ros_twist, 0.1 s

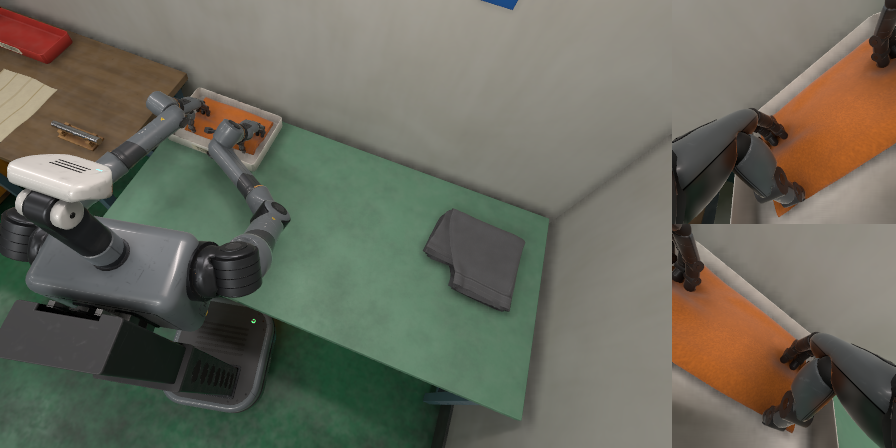R 703 -31 25, 8 -1 -100, 97 -23 8, 72, tips 17 3 123, 28 91 125, 6 92 125, -17 91 121. L 756 179 26, 7 -1 -100, -97 23 -7, 72, tips 17 -3 123, 28 -91 125, 6 -92 124, -17 -91 121. Base. Camera -143 -412 1162, 44 0 -90, 15 -99 8

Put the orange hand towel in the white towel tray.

right_twist: {linear: {x: -0.009, y: -0.003, z: -0.008}, angular: {x: 0.00, y: 0.00, z: 0.00}}
right_gripper: {position: 0.071}
right_thumb: {thumb_x: 0.000, thumb_y: 0.000, thumb_z: 0.000}
right_index: {index_x: 0.000, index_y: 0.000, index_z: 0.000}
right_middle: {middle_x: 0.000, middle_y: 0.000, middle_z: 0.000}
right_ring: {ring_x: 0.000, ring_y: 0.000, ring_z: 0.000}
left_twist: {linear: {x: -0.014, y: 0.004, z: 0.006}, angular: {x: 0.02, y: 0.07, z: 0.00}}
left_gripper: {position: 0.071}
left_thumb: {thumb_x: 0.000, thumb_y: 0.000, thumb_z: 0.000}
left_index: {index_x: 0.000, index_y: 0.000, index_z: 0.000}
left_middle: {middle_x: 0.000, middle_y: 0.000, middle_z: 0.000}
left_ring: {ring_x: 0.000, ring_y: 0.000, ring_z: 0.000}
cmd_vel: {linear: {x: 0.000, y: 0.000}, angular: {z: 0.00}}
